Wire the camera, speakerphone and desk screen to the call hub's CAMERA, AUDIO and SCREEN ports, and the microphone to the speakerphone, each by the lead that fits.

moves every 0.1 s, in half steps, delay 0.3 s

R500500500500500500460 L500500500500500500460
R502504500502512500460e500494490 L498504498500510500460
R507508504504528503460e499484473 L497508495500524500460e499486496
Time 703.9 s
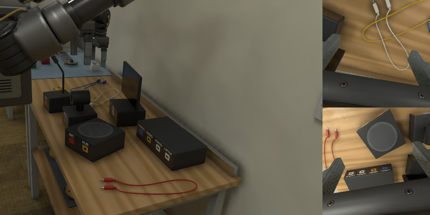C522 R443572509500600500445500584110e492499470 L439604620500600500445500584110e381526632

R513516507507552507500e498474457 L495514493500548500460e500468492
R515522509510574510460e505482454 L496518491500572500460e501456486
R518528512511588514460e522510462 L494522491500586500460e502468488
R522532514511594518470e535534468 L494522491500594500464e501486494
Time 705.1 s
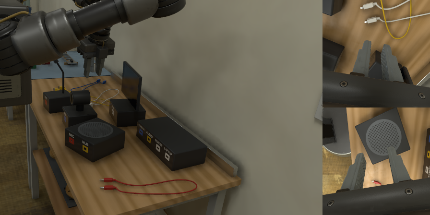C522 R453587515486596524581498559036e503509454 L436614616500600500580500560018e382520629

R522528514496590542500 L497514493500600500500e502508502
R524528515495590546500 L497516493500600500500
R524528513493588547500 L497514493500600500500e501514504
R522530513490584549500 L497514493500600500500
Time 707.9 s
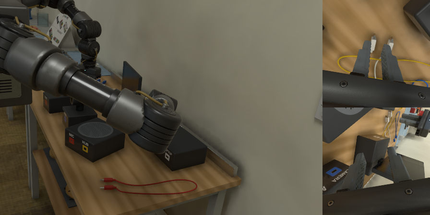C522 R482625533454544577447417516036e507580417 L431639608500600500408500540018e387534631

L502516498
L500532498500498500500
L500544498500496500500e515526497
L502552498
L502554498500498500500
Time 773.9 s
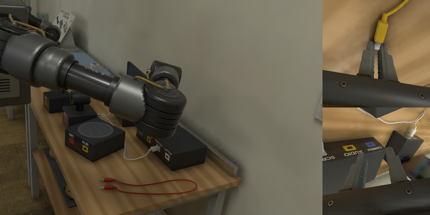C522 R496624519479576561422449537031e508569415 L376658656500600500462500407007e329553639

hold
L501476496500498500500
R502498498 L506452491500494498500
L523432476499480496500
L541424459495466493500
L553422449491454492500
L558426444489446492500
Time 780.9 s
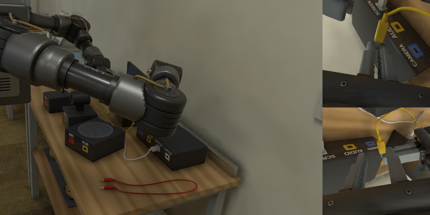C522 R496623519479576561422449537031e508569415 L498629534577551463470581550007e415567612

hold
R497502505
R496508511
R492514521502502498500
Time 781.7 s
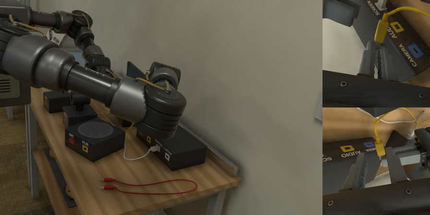C522 R495625522480576562422449537031e508571417 L498629534577551463470581551007e418562610

R494522521
R497516514
R496508509
R499502504
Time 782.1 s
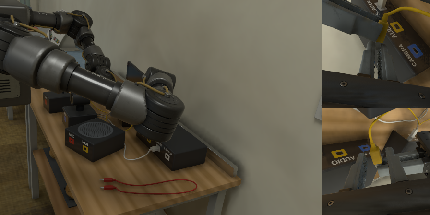C522 R493630528482575563422450538031e508575422 L498629534577551463470581551007e418562610

hold
R500500500
hold
R500500500500500500469
hold
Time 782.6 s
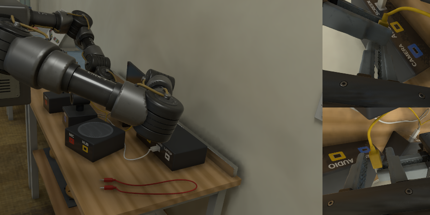C522 R492632530482575563422450538031e508577424 L498629534577551463470581551007e418562610

hold
hold
hold
hold
L500500500500500500515
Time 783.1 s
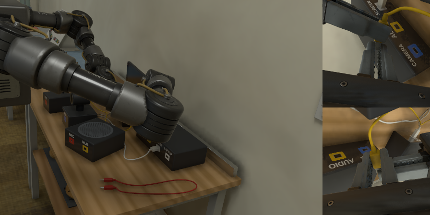C522 R493632530482575563422450538014e508577424 L498629534577551463470581551007e418562610

hold
hold
hold
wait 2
L492490500
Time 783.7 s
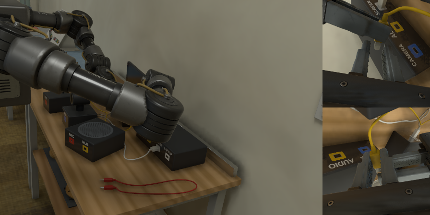C522 R492632530482575563422450538014e508577424 L498629534577551463470581551022e418562610

L481474504e480498520
L473450513506502501500e469486533
L469424520516508503500e476444530
R501500496496502499500 L486406520529514506500e498396510
R508500489490508500500 L517400518541520510500e518390483
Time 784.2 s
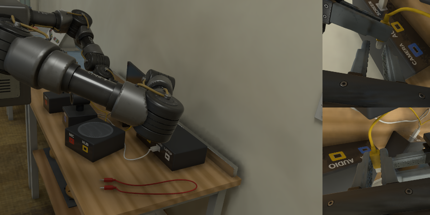C522 R493632530482575563422450538014e508577424 L496627534577552463470581551022e416561612

R519502477476516497500 L547410518546526513500e532396461
R525510464462526495500 L565434523550530516500
R535504458453532491500 L580456526550532516500
R536512450447536488500e515432578 L584494527547534518500
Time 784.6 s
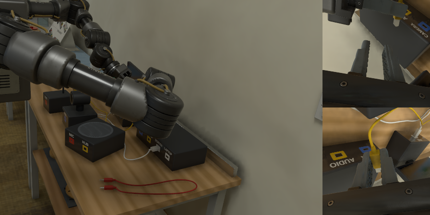C522 R493632529484577561423451541014e508575425 L494608538572561466474569568022e415545615

R538512452450538484500e512418586 L580528526545536519500
R534516460456534483500e505420587 L568562526543538521500
R526516471466526487500e500442571 L551586522539538520500
R517512477478518489500e496464552 L537604520537538520500e555550388
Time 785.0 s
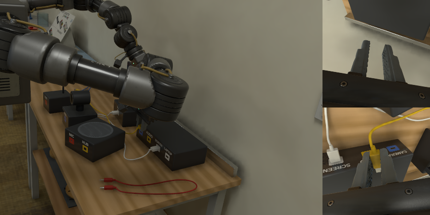C522 R499634520499593537433472568014e511566436 L509600543557578476486538591022e425529600

R509506485487512493500e496476530 L527600516529534518500e546560399
R504502493e497480518 L519588508522528514500e536574413
L507578505515518509500e520578441
L503560505509508504500e509560463
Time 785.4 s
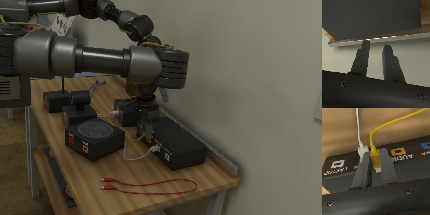C522 R505638513513598512447497585014e512553450 L521617548539591487510510599022e437534577

L501536504504502501500e503534482
R498498502498500500500
L500502500
L498502500
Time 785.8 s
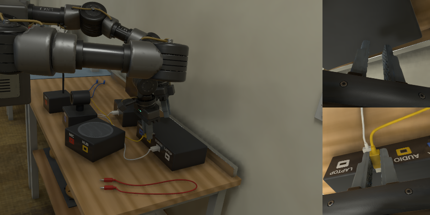C522 R506638512515598509449499586014e512551452 L524632550530595492524500597022e443548563

hold
hold
hold
R495504503 L498504498500500500478
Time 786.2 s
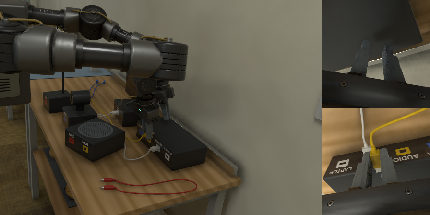C522 R505638513515598509449500586014e511551452 L524634550530595493524500597022e443550562

R490508510e499494514 L498510498
R484516521e494490531 L498514500
R478522530e492500539 L500514502
R475530536e490516541 L500512502
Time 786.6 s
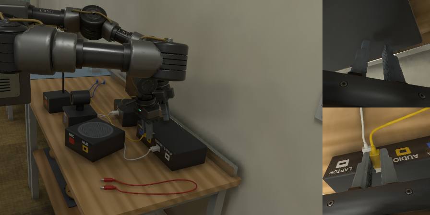C522 R505638513515599509449500586014e511551453 L524635550530595493524500597022e443550563

R475536536e488526542 L498512500
R482534527 L500508500
R488534518 L500510498
R496524511 L502506500
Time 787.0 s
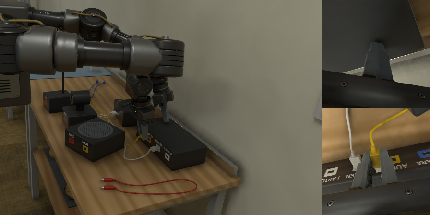C522 R501643519515599508449500586014e510552461 L523638550530595492524500597000e443552562

R503514507 L500506500
R507506504
R511502504502500500500e501510494 L500508500
R511500506e501510496
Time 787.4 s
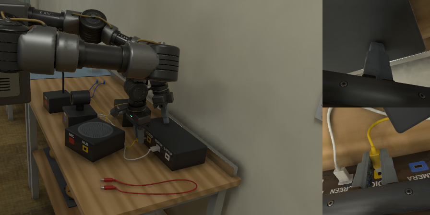C522 R498650523515599508449500586014e508556466 L524639550530595493524500597000e443553561

R511500506 L500510500
R509498506
R509498506
R507502505
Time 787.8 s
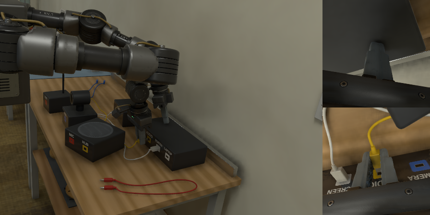C522 R500651524515598509449500586014e508558465 L524639550530595493524500597000e443553561

R505504503
R505504503
R505504503
R507502504
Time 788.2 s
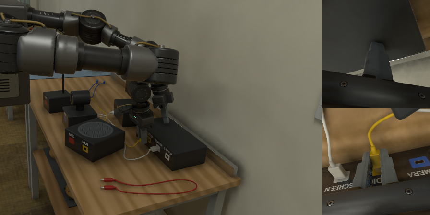C522 R501650525515599509449500586014e508558466 L524639550530595493524500597000e443554561

R509502504
hold
hold
hold
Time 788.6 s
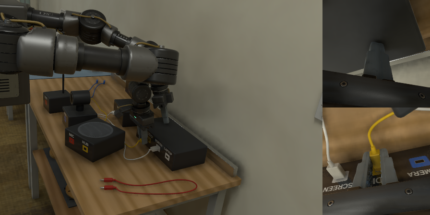C522 R502651525515598509449500586014e508559466 L524639550530595493524500597000e443554561

R509502504 L500512500
R515502507 L498514500
R518502510
R520502510 L498516500
R516502509
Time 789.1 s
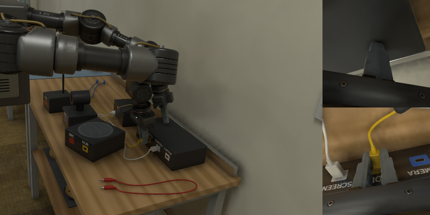C522 R503651526515598509449499586014e508558466 L524639550530595493524500597000e443554561

hold
R509502504
R506502501
R504502501
